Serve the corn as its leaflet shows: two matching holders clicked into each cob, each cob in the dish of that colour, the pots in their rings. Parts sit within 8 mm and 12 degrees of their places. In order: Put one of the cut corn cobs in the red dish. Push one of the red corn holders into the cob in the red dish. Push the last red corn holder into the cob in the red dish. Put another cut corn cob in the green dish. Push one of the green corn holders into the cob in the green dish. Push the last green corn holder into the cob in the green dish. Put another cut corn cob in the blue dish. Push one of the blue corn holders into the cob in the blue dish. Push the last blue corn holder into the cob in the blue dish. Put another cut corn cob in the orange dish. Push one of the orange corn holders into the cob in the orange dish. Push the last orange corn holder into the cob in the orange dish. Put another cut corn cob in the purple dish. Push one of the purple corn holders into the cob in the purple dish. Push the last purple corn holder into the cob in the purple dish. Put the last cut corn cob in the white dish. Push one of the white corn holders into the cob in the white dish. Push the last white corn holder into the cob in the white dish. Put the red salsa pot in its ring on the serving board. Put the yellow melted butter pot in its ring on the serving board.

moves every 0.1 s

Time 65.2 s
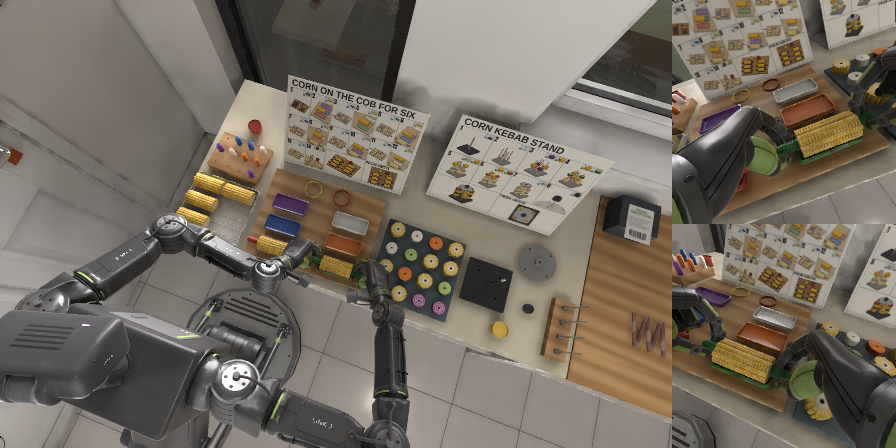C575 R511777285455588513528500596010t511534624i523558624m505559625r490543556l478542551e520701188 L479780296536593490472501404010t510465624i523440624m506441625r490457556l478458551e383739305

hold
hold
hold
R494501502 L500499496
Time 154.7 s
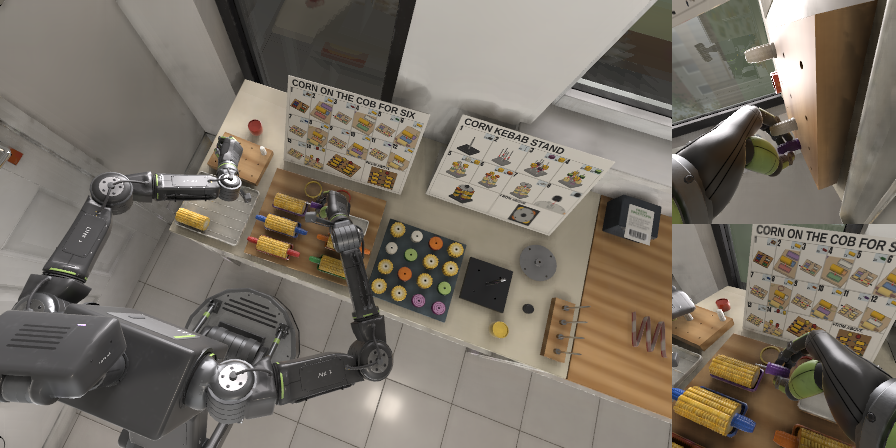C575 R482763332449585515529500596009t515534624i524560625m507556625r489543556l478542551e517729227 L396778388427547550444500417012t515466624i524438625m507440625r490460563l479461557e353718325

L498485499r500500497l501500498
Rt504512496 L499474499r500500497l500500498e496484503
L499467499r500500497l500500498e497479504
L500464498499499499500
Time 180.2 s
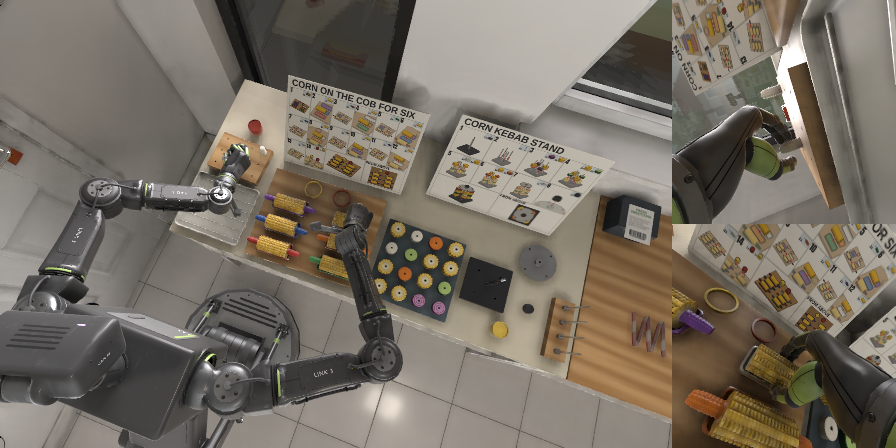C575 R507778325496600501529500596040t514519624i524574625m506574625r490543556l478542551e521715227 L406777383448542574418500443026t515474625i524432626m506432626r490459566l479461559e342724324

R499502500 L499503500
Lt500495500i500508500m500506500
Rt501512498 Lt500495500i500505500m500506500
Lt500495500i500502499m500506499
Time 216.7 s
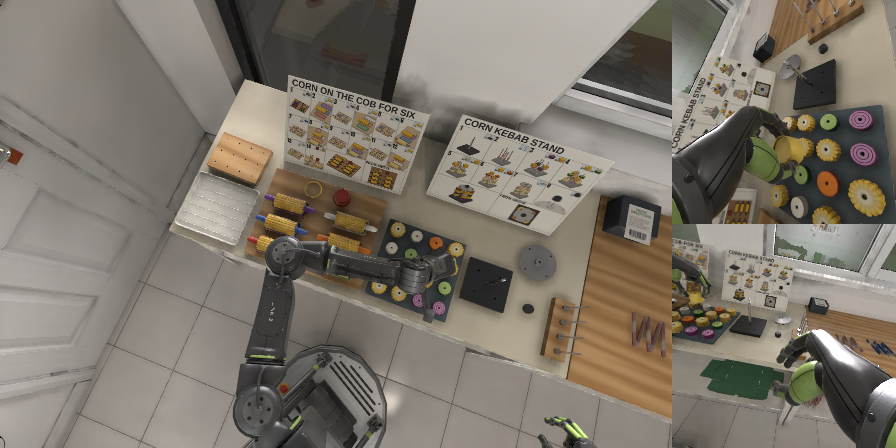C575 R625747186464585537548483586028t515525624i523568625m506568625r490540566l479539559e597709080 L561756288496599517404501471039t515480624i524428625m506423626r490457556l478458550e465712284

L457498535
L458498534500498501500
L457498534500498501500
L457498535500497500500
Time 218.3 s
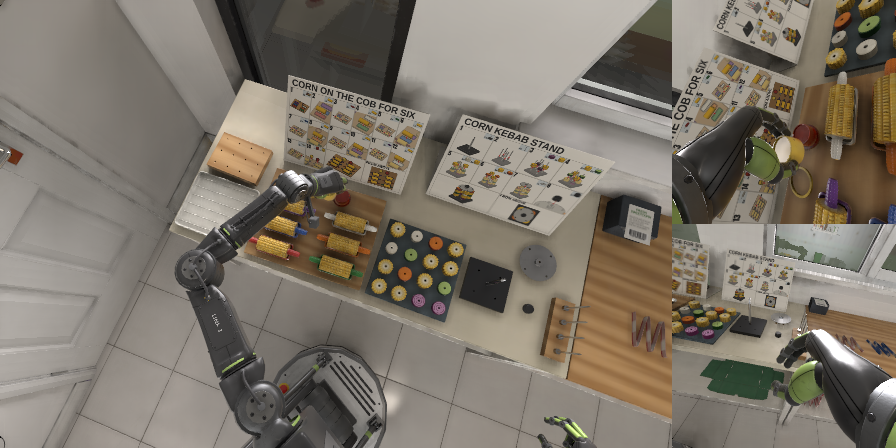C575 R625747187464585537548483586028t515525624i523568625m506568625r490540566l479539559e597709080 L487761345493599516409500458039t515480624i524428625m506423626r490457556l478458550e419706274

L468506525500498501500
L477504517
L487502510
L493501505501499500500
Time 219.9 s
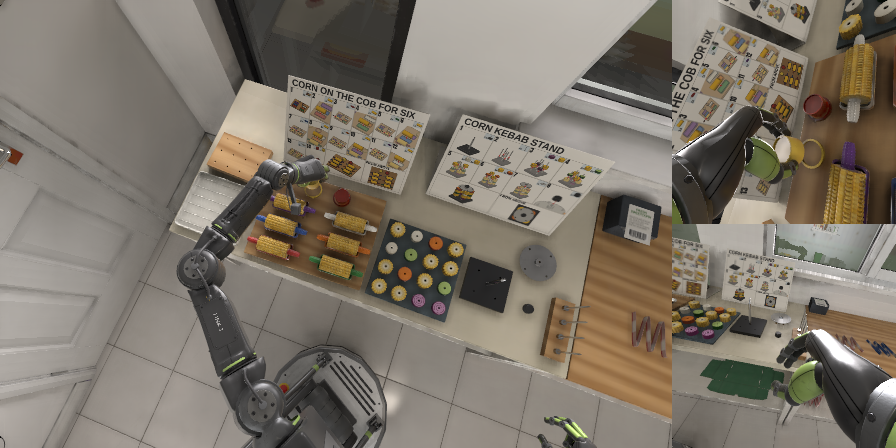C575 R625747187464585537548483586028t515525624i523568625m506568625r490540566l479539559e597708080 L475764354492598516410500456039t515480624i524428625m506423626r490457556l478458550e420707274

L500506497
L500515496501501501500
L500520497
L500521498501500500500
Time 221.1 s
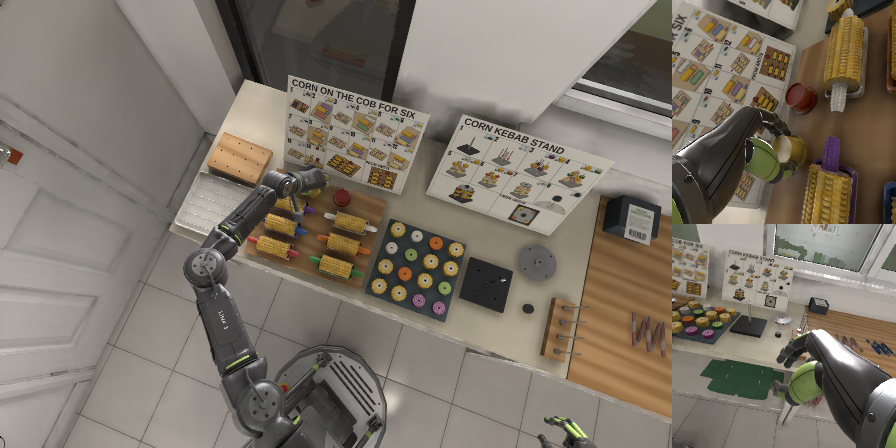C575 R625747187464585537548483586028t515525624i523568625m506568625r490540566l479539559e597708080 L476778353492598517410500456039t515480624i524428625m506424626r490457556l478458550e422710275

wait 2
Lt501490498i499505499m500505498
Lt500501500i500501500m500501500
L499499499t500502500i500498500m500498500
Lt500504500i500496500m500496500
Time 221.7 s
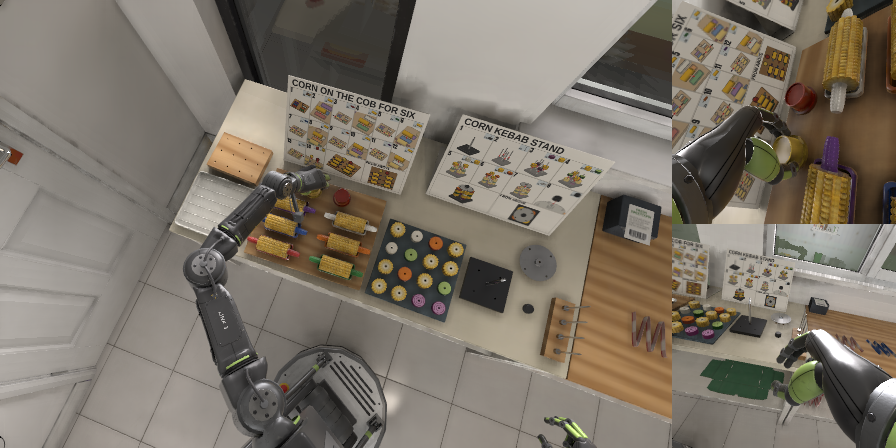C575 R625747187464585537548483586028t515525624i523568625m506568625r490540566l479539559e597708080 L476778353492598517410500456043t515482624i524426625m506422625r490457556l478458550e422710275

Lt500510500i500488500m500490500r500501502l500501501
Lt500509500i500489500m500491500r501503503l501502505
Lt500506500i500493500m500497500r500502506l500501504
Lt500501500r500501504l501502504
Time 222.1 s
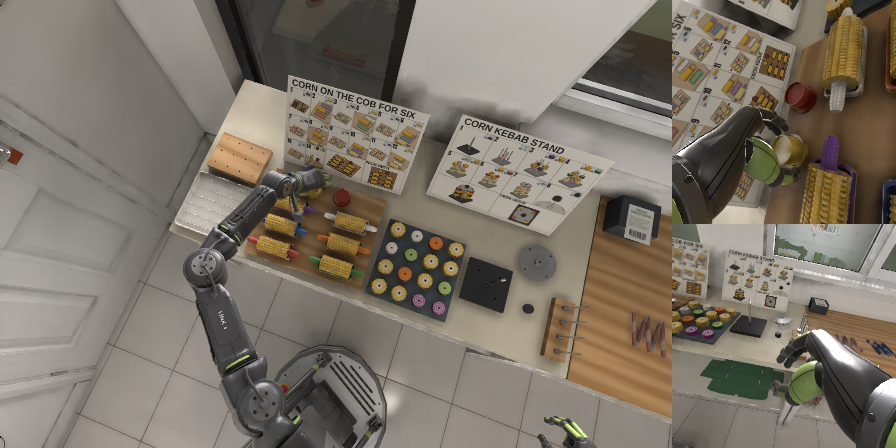C575 R625747187464585537548483586028t515525624i523568625m506568625r490540566l479539559e597708080 L475778353492598517410500456061t515491624i524416625m506414625r490460560l478460555e421710275

Lr500500503l500501504
L500497499r500500502l501501504
L500491499r500500502
L500482500r500500502
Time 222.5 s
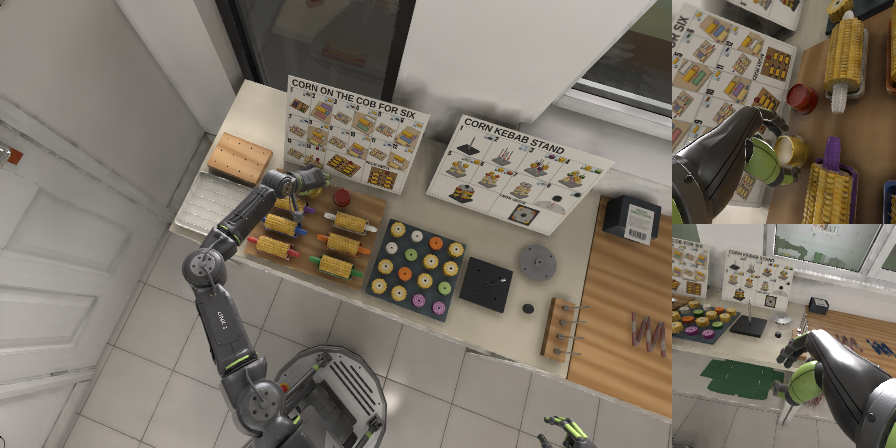C575 R625747187464585537548483586028t515525624i523568625m506568625r490540566l479539559e597708080 L475776353492598517410500456060t515491624i524416625m506415625r490460563l479461559e421710275

L498470500r500500502l500500501
L494459500r500500502
L487452500
L480451500
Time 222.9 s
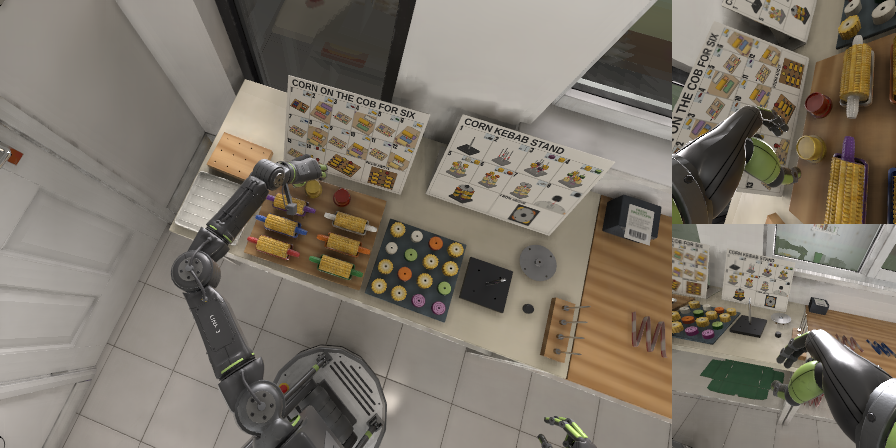C575 R625747187464585537548483586028t515525624i523568625m506568625r490540566l479539559e597708080 L472758354492598517410500456060t515491624i524416625m506415625r490460565l478461559e418706273

L478455501
L481463501
L487475500
L494488499
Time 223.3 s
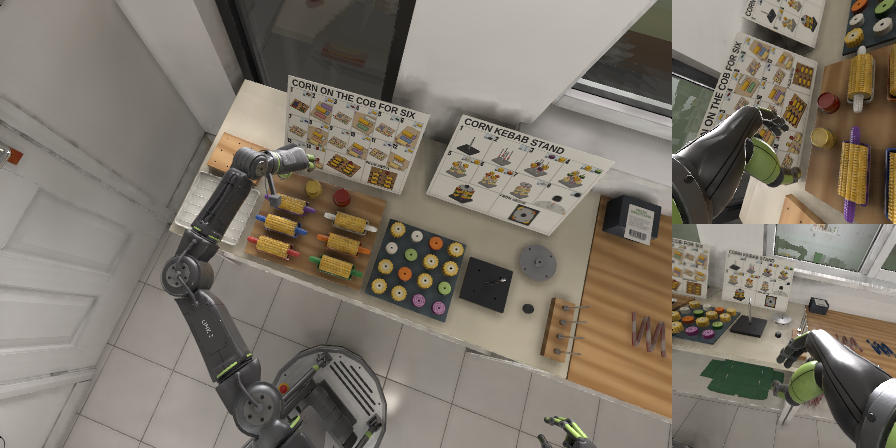C575 R625747187464585537548483586028t515525624i523568625m506568625r490540566l479539559e597708080 L465745354492598517410500457060t515491624i524416625m506415625r490460566l478461559e414703271

hold
hold
hold
hold
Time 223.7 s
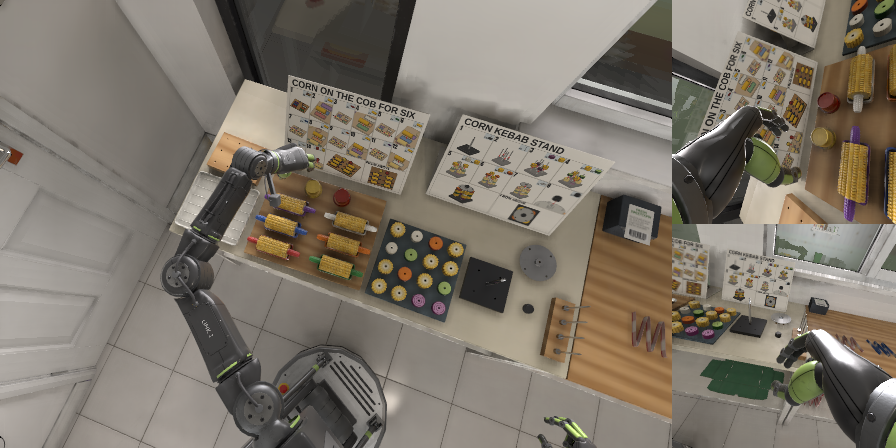C575 R625747187464585537548483586028t515525624i523568625m506568625r490540566l479539559e597708080 L465745354492598517410500457060t515491624i524416625m506415625r490460566l478461559e414703271

hold
hold
hold
hold
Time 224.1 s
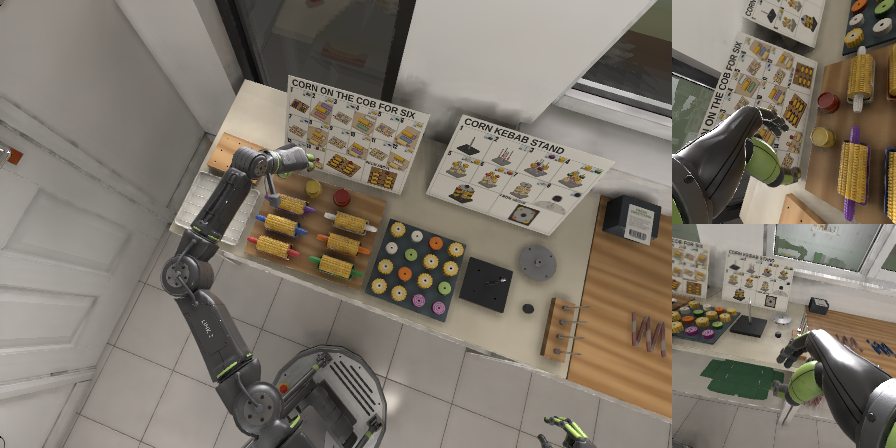C575 R625747187464585537548483586028t515525624i523568625m506568625r490540566l479539559e597708080 L465745354492598517410500457060t515491624i524416625m506415625r490460566l478461559e414703271

done
